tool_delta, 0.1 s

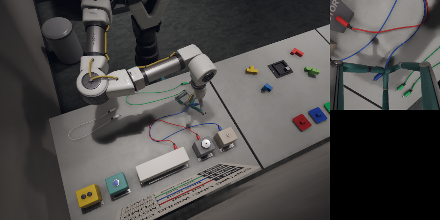R 162 881 435, 1 100 -1, -51 1 86, 1, tips 0 -9 166, 4 4 166, -4 4 166. Base. Camera 910, 4 90 43, 100 -5 0

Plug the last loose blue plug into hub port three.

R541489494501500525499t500508496i492494495m508494495 B500500500
